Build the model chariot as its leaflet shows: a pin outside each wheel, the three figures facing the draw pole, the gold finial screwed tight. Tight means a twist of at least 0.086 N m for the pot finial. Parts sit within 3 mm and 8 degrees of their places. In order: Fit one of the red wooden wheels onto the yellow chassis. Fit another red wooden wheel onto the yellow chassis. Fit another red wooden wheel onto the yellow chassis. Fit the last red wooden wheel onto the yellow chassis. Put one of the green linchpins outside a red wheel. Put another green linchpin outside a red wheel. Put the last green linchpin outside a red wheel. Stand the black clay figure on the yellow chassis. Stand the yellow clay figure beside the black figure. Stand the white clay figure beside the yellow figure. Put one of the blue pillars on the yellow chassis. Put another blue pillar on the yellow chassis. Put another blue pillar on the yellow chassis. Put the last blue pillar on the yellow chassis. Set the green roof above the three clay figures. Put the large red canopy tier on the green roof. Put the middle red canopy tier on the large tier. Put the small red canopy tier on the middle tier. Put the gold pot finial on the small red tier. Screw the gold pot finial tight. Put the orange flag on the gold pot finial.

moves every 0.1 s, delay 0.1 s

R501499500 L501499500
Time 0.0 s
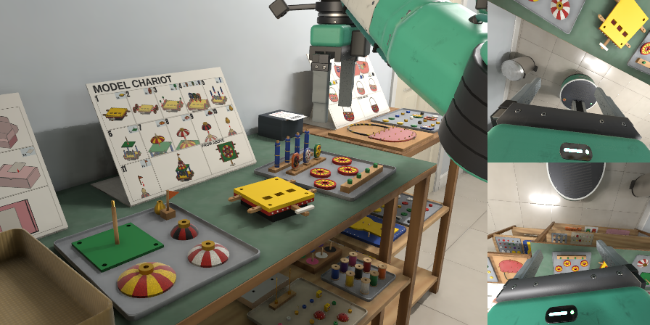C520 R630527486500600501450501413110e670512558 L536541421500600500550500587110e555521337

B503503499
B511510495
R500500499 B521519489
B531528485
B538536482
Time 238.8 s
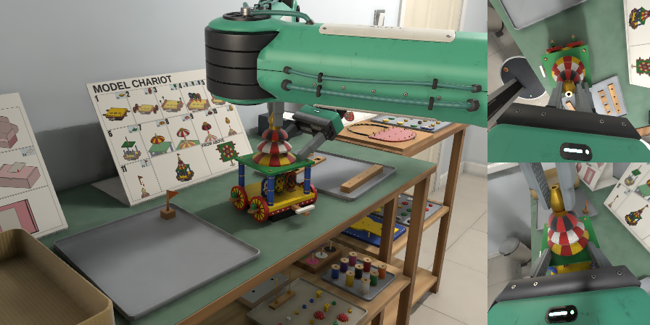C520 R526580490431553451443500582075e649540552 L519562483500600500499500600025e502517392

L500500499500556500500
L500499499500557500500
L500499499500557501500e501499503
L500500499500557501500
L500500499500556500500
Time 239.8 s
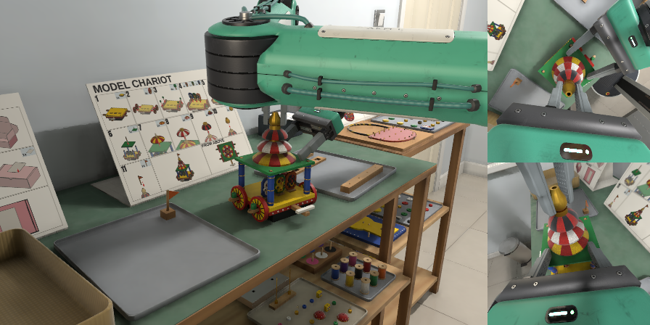C520 R526580490431553451443500582075e648539552 L519562483500600500588500453025e502519393

L500500500501557500500
L500499499500558500500
L500499499500557501500e500499500
L501499499500557501500
L501500499501557500500
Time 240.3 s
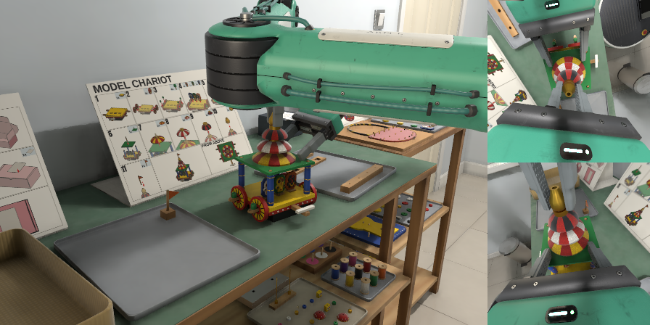C520 R526580490431553451443500582075e649539552 L518562484500600500505500400026e502518393

L501500499500557500500
L499500499500558500500e500501500
L500500499500557500500
L500500499500557500500
L501500499500557500500
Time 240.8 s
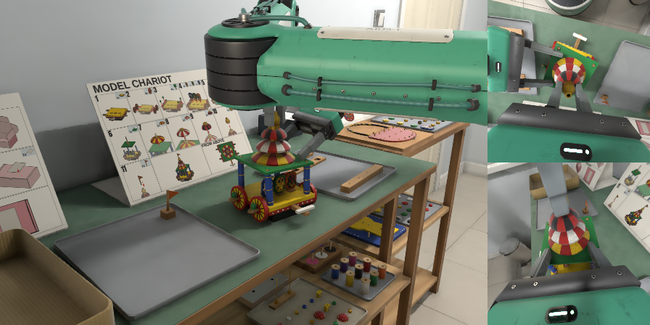C520 R526580490431553451443500582075e648539552 L519562483500600500423500437026e502519393

L500500499501545500500e500499499
L500499499501523500500
L500499499
hold
R501506499
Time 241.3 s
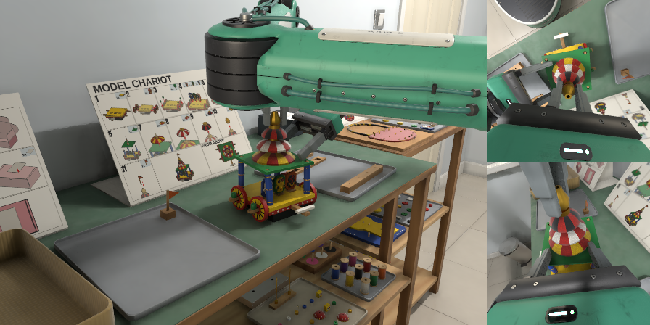C520 R526580490431553451443500582075e649540552 L518562483500600500402500482025e502519392

hold
L501499499500500500515
hold
hold
hold
hold
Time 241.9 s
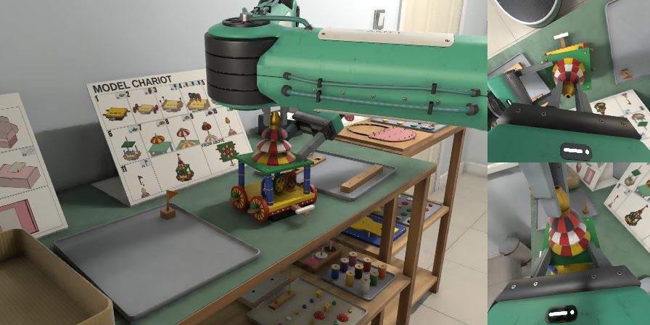C520 R526580490431553451443500582075e648540552 L519562483500600500402500482025e502519392

hold
hold
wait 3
R501499499 L500486499
R503492500 L499472499
R513488507 L496461498500496500500
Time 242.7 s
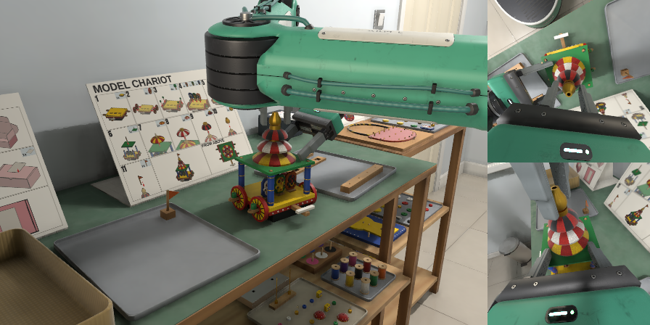C520 R526580490431554452443500582075e649539553 L518558484500600500402500482040e502516393

R526488516 L493459497500491500500
R536491523 L489474496500486501500
R538493525 L485495495500483501503
R532496521 L482508495500481500500
R522497514 L481511494500481500494e498502495
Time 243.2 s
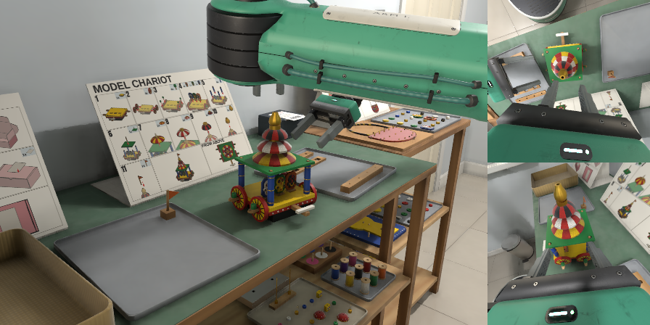C520 R541575500431554452443500582075e668537555 L513547482499600500408499461043e502512391

R511498506e511497501 L482512494500481501500e497503494
L482511494500481501500
L482511494501481501500
L482511494501481501497
L483510494500481501500
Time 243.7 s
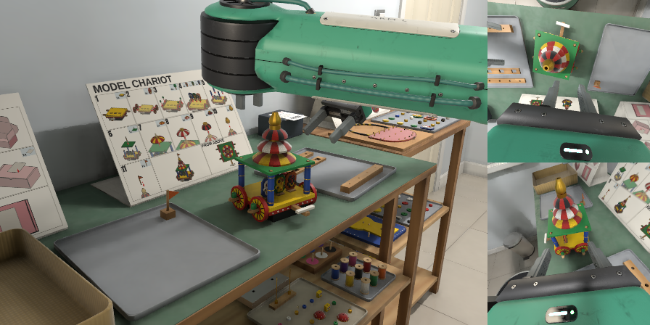C520 R546575503431554452443500582075e672536555 L503553480498600500427499432034e500514388

L483510495500481501500
L483511495500481501500
L483511494500481501497
L482510494500481501507e500502498
L482510494501481500500
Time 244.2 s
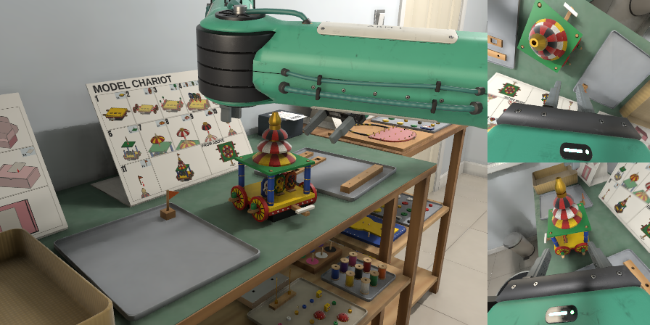C520 R546575503431554452443500582075e672537555 L493559478497600499455498411031e500516386

R501499499 L482510495501481501500
L483510495500482501497
L483511494500482501500
L483510494500481501500
L483510494500481501500
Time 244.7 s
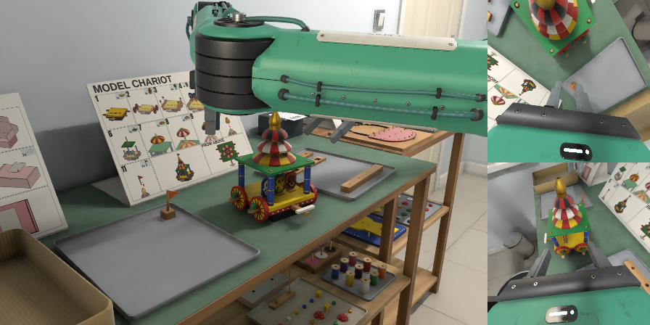C520 R546575503431554452443500582075e672537556 L485564476496600499485498401028e499519385

L483511495501481501497
L483511495501481501500
L483511494500481500500e501503503
L483510494500481500500
L483510495500481501500
